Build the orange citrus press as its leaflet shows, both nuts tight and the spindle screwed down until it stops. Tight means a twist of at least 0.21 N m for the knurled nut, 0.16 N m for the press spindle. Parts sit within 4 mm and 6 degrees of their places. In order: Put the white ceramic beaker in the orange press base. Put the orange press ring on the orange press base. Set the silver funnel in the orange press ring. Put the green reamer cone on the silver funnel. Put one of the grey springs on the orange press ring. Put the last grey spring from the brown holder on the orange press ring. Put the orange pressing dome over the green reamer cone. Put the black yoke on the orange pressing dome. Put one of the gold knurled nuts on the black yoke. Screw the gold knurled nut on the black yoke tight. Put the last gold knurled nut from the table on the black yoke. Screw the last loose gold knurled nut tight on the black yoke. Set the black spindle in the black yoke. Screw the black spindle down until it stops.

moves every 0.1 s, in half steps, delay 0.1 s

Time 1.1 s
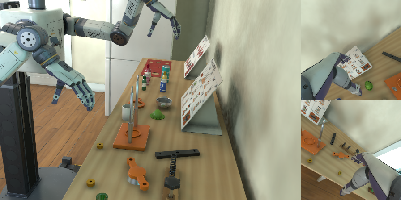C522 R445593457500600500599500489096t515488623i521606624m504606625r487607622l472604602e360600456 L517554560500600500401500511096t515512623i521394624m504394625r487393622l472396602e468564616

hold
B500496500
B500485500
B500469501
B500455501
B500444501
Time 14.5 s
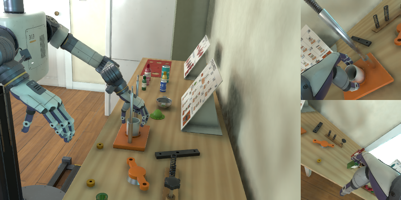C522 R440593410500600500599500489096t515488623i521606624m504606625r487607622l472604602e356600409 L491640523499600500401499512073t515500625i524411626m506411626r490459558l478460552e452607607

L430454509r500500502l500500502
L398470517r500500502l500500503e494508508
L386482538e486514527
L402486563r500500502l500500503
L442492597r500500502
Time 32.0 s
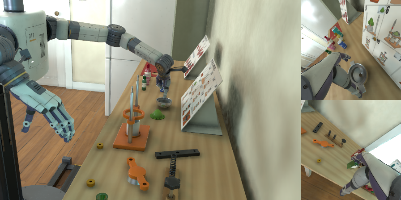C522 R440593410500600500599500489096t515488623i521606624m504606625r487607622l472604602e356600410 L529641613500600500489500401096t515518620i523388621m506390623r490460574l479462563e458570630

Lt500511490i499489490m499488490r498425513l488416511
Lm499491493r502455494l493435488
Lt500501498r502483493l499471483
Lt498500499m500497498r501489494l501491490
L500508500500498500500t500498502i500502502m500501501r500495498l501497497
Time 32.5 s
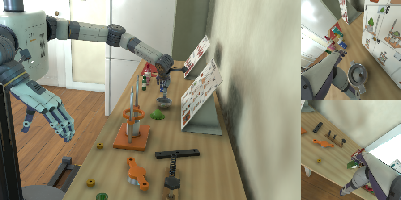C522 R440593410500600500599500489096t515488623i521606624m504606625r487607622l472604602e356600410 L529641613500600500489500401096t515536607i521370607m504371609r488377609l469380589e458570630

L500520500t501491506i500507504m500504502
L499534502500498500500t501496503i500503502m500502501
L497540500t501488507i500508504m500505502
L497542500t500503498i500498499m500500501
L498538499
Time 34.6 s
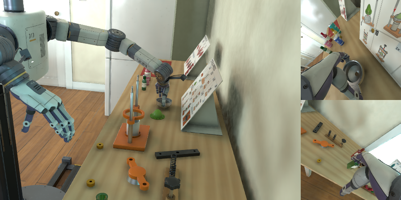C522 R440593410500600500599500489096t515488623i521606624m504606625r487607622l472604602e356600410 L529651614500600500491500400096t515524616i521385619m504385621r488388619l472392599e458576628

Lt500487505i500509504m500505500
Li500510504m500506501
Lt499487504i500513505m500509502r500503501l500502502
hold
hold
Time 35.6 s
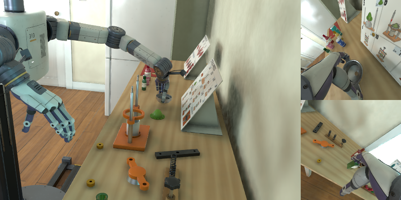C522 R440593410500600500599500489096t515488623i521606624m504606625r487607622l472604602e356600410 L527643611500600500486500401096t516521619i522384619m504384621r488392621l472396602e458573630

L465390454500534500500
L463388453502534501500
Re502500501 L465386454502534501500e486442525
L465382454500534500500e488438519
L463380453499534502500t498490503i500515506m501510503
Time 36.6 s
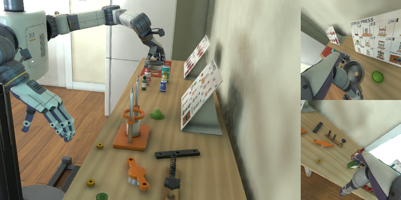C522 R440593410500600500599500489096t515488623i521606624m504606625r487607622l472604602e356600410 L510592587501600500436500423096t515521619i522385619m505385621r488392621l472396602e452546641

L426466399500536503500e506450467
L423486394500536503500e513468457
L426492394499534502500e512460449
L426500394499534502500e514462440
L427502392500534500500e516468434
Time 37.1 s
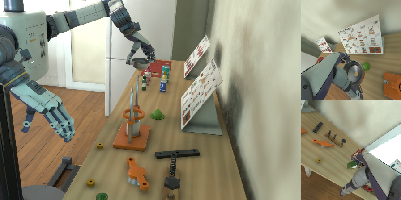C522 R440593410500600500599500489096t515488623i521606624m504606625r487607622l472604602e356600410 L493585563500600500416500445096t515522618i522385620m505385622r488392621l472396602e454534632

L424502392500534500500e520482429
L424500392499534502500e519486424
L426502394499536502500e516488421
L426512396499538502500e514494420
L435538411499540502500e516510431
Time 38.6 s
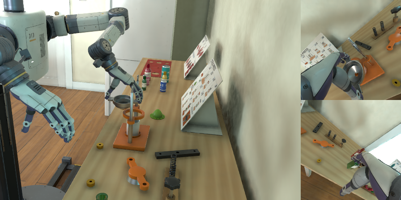C522 R440593410500600500599500489096t515488623i521606624m504606625r487607622l472604602e356600410 L481616524499600500401499511096t515522618i521386620m504386622r488392621l472396602e465547607

L555500498
L530500498
L513500500
hold
hold
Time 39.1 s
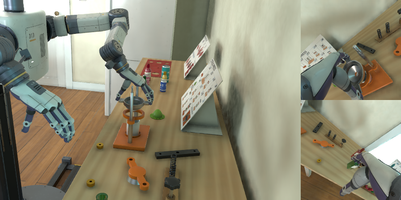C522 R440593410500600500599500489096t515488623i521606624m504606625r487607622l472604602e356600410 L491617523500600500401500511096t515522618i521386620m504386622r488392621l472396602e465548608

hold
L500500503493500499500
L502500504487500500500
L502500504489500501500
Lt498490503i500515505
hold
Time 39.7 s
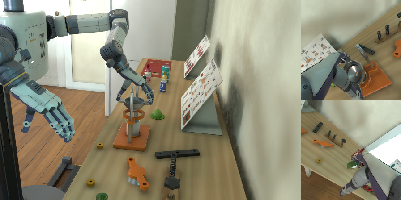C522 R440593410500600500599500489096t515488623i521606624m504606625r487607622l472604602e356600410 L491617524500600494401500511096t515522618i521386620m504386622r488392621l472396602e464549611

hold
hold
hold
hold
L499500502t500484504i499510503m499506501
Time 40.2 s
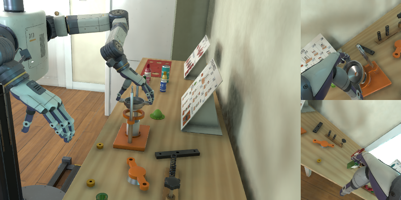C522 R440593410500600500599500489096t515488623i521606624m504606625r487607622l472604602e356600410 L491617524499600494401500511096t515522618i522386620m505386622r488392621l472396602e464549611

L499502502499498502500
L499504502
L500506500497498500500
L500508500
L500512500
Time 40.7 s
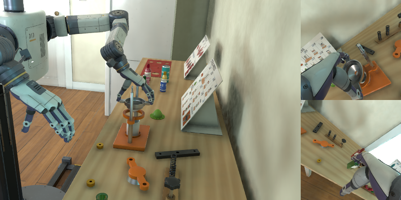C522 R440593410500600500599500489096t515488623i521606624m504606625r487607622l472604602e356600410 L491617524499600493401500510096t516519619i521383618m504383621r488392621l472396602e464550611

L498512499
L500512500
L500512500
L500512500
L500512500
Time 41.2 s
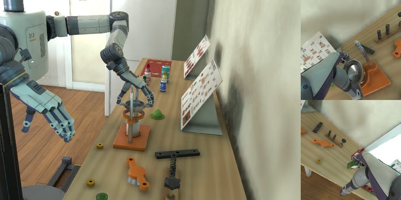C522 R440593410500600500599500489096t515488623i521606624m504606625r487607622l472604602e356600410 L491620524499600493400500510096t516519619i521383618m504383621r488392621l472396602e465552611

L500512500
L499512502
L499512502
L500512500
L500512500
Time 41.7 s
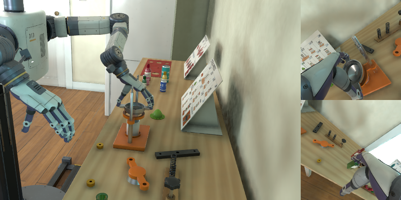C522 R440593410500600500599500489096t515488623i521606624m504606625r487607622l472604602e356600410 L491623524499600493401500510096t516519619i521383618m504383621r488392621l472396602e465554611

L500512500
L500512500
L500514500
L500518500
L501516498
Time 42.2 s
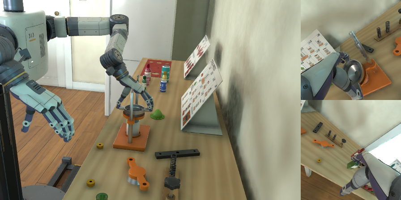C522 R440593410500600500599500489096t515488623i521606624m504606625r487607622l472604602e356600410 L490626524500600493400500510096t516519619i521383618m503383621r488392621l472396602e465556611

L503500500
L503498500
hold
hold
hold
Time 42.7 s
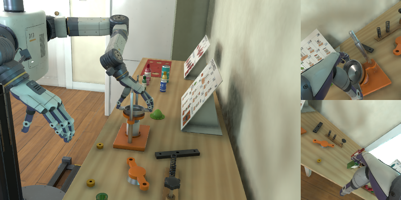C522 R440593410500600500599500489096t515488623i521606624m504606625r487607622l472604602e356600410 L491626524499600493400500510096t516519619i521383618m503383621r488392621l472396602e465556611

L501504498
L501508498
L501512498
L501516498
L501516498
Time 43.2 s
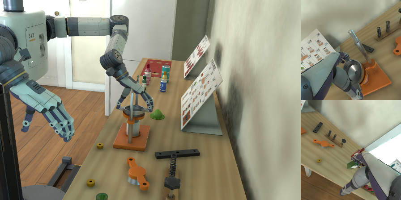C522 R440593410500600500599500489096t515488623i521606624m504606625r487607622l472604602e356600410 L490626524500600492400501510096t516519619i520383618m503383621r488392621l472396602e465556611

L503500500
hold
hold
L501502498500500500500
hold
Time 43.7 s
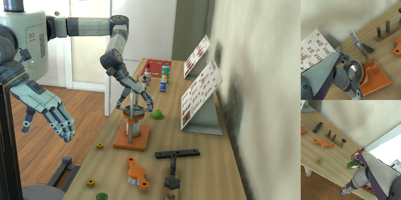C522 R440593410500600500599500489096t515488623i521606624m504606625r487607622l472604602e356600410 L490626524499600493400500510096t516519619i520383618m503383621r488392621l472396602e465556611

hold
L501498498
L502496497503502500500
L501496496508504499500
L501498496508504499500
hold
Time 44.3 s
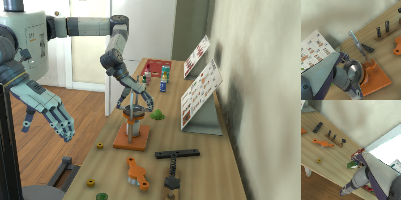C522 R440593410500600500599500489096t515488623i521606624m504606625r487607622l472604602e356600410 L491625524500600494401500511096t516519619i521383618m503383621r488392621l472396602e465556610

hold
hold
hold
L500506500
L500510500
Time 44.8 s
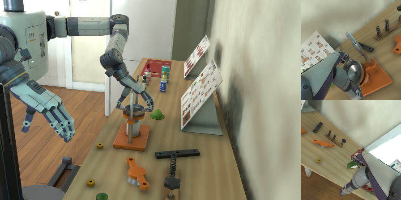C522 R440593410500600500599500489096t515488623i521606624m504606625r487607622l472604602e356600410 L491625524500600496401500512096t515519619i521383618m503383621r488392621l472396602e465555609

L500512500
L501516498
L501518498
L503500500500500500500
hold
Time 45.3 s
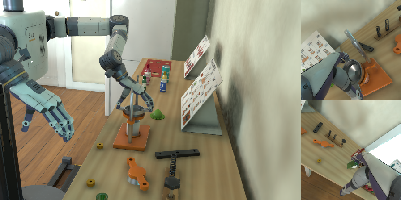C522 R440593411500600500599500489096t515488623i521606624m504606625r487607622l472604602e356600410 L490626524501600496401501512096t515519619i520383618m503383621r488392621l472396602e465556609

hold
hold
hold
L501502498
L501506498
L501510498
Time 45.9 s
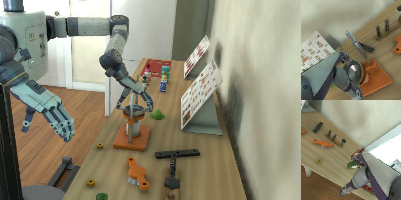C522 R440593410500600500599500489096t515488623i521606624m504606625r487607622l472604602e356600410 L490626524500600496401501512096t515519619i520383618m503383621r488392621l472396602e465556610

L503512500
L503514500
L501500498500500500500
hold
hold
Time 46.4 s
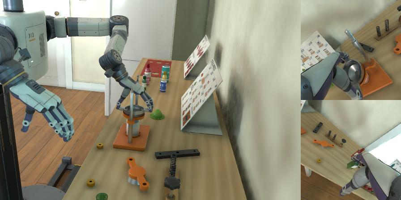C522 R440593410500600500599500489096t515488623i521606624m504606625r487607622l472604602e356600410 L490626524501600496401502512096t515519619i520383618m503383621r488392621l472396602e465557610

hold
hold
L502498497504502501500
L502494497509504502500
L501492496
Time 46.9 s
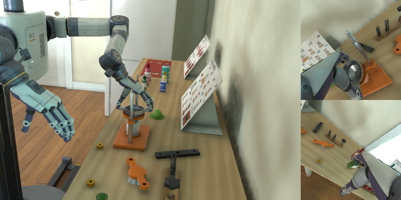C522 R440593410500600500599500489096t515488623i521606624m504606625r487607622l472604602e356600410 L490626524501600496401502512096t515519619i520383618m503383621r488392621l472396602e465556610

hold
hold
hold
hold
L500504500
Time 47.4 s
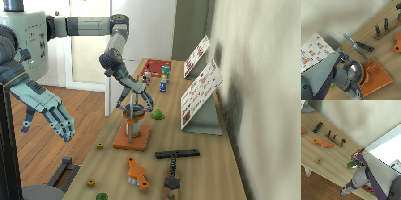C522 R440593410500600500599500489096t515488623i521606624m504606625r487607622l472604602e356600410 L490625524500600499401500513096t516519619i521383618m503383621r488392621l472396602e465555608

L500508500
L500512500
L498512499
L498514499
L498516499
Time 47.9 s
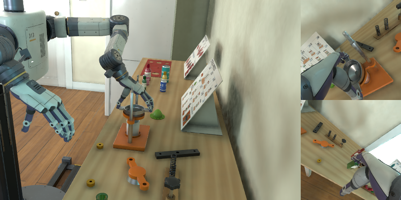C522 R440593410500600500599500489096t515488623i521606624m504606625r487607622l472604602e356600410 L490626524501600499401501513096t516519619i520383618m503383621r488392621l472396602e465556608

L501500498500500500500
hold
hold
hold
hold
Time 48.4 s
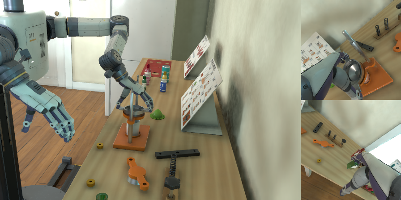C522 R440593410500600500599500489096t515488623i521606624m504606625r487607622l472604602e356600410 L490626524501600499401501513096t515519619i520383618m503383621r488392621l472396602e465556609

hold
L501504498
L501508498
L501512498
L501514498
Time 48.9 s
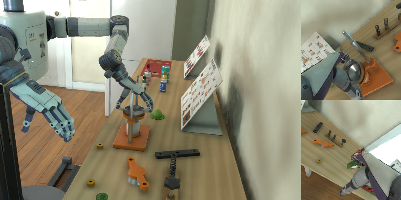C522 R440593410500600500599500489096t515488623i521606624m504606625r487607622l472604602e356600410 L490626524501600499401501513096t515519619i520383618m503383621r488392621l472396602e465556609

hold
L501500498
hold
hold
L501502498500500500500
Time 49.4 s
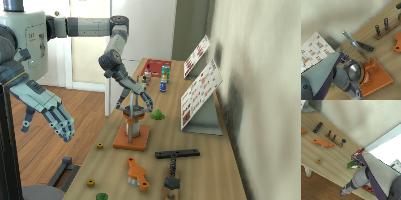C522 R440593410500600500599500489096t515488623i521606624m504606625r487607622l472604602e356600410 L490626524501600499401501513096t515519619i520383618m503383621r488392621l472396602e465557609

hold
L501500498
L501496498503500500500
L502494497504500501500
L502494497508502499500
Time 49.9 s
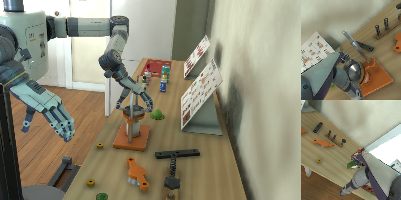C522 R440593410500600500599500489096t515488623i521606624m504606625r487607622l472604602e356600410 L490626524501600499401501513096t515519619i520383618m503383621r488392621l472396602e465556609

L501496496508502499500
hold
hold
hold
L501504498
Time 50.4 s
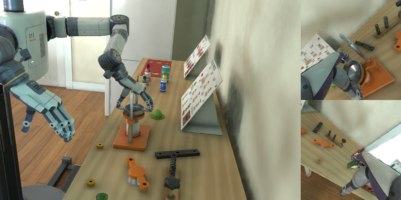C522 R440593410500600500599500489096t515488623i521606624m504606625r487607622l472604602e356600410 L490625523502600503401501514096t515519619i521383618m503383621r488392621l472396602e466555606

L501506498
L500510500
L500512500
L501514498
L501516498
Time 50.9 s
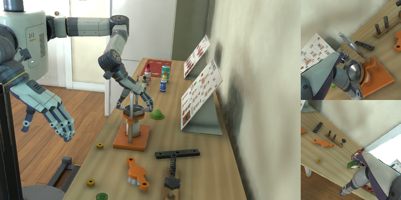C522 R440593410500600500599500489096t515488623i521606624m504606625r487607622l472604602e356600410 L490626524502600503401502514096t515519619i520383618m503383621r488392621l472396602e466556606

L501500498
hold
hold
L501500498500500500500
hold
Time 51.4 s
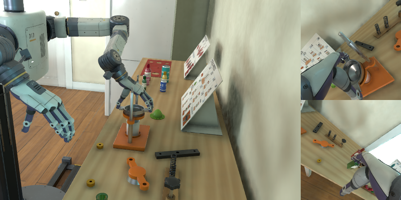C522 R440593410500600500599500489096t515488623i521606624m504606625r487607622l472604602e356600410 L490626524502600503401501514096t515519619i520383618m503383621r488392621l472396602e466556607

L501504498
L503508500
L503510500
L501514498
hold
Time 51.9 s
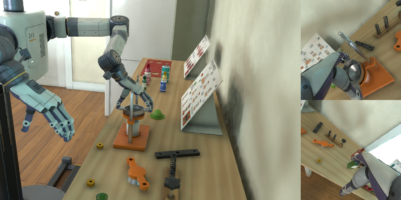C522 R440593410500600500599500489096t515488623i521606624m504606625r487607622l472604602e356600410 L490626524502600503401502514096t515519619i520383618m503383621r488392621l472396602e466556607

L503500500
L503500500
hold
L501502498500500500500
hold
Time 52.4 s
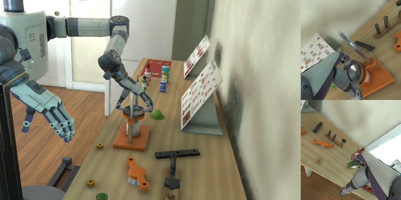C522 R440593410500600500599500489096t515488623i521606624m504606625r487607622l472604602e356600410 L490626524502600503401502514096t515519619i520383618m503383621r488392621l472396602e466556607

hold
L502500497504500501500
L501496496506500502500
L501494496506500502500
hold
